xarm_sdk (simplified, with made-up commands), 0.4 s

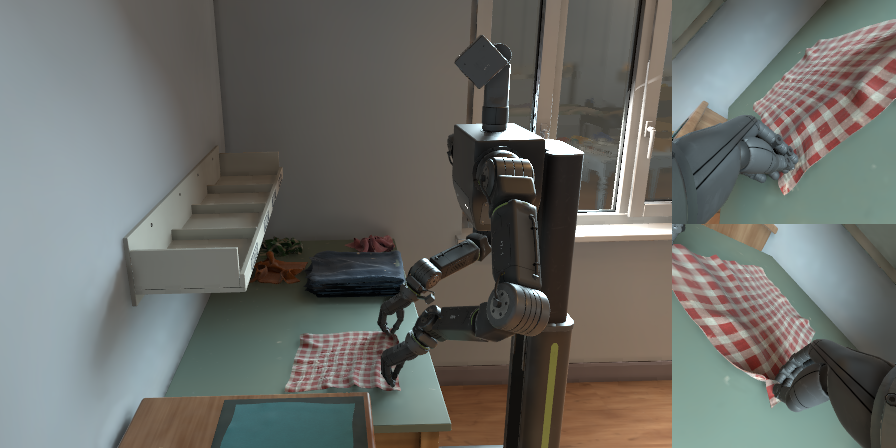R 304 -71 18, 5 1 -100, 99 13 5, 0, tips 14 36 102, 17 48 104, 4 48 104, -10 46 102, -23 47 92. L 322 184 20, 6 -1 -100, -99 14 -6, 0, tips 12 -39 105, 21 -40 105, 4 -38 105, -11 -38 102, -24 -40 92. Base. Camera 453 1501 867, 0 -95 -31, -100 0 -2
right.set_servo_cartesian([303.8, -71.0, 18.2, 176.9, -0.2, 97.7])
right.set_gripper_position(0)
right.move_thumb(13.7, 35.7, 102.0)
right.move_index(17.2, 48.5, 103.7)
right.move_middle(3.6, 48.2, 104.3)
right.move_ring(-10.2, 45.9, 101.8)
right.move_little(-23.4, 47.2, 91.9)
left.set_servo_cartesian([322.4, 184.0, 19.5, -176.8, -0.2, -98.1])
left.set_gripper_position(0)
left.move_thumb(12.4, -38.8, 104.8)
left.move_index(20.5, -40.0, 104.7)
left.move_middle(4.0, -38.4, 105.2)
left.move_ring(-10.7, -37.9, 101.8)
left.move_little(-23.6, -39.8, 92.0)
base.move(0.0, 0.0, 0.0)

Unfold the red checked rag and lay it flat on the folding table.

right.set_servo_cartesian([286.2, -82.5, 30.9, 169.3, 0.1, 97.7])
right.move_thumb(13.8, 41.3, 99.9)
right.move_index(17.1, 44.9, 102.7)
right.move_middle(3.6, 47.6, 103.7)
right.move_ring(-10.2, 45.8, 101.8)
left.set_servo_cartesian([297.1, 174.9, 30.9, -168.9, 0.1, -98.3])
left.move_thumb(13.1, -45.0, 102.0)
left.move_index(17.2, -36.7, 103.1)
left.move_middle(3.6, -37.8, 104.1)
left.move_ring(-10.7, -39.8, 101.7)
left.move_little(-23.1, -41.8, 92.0)
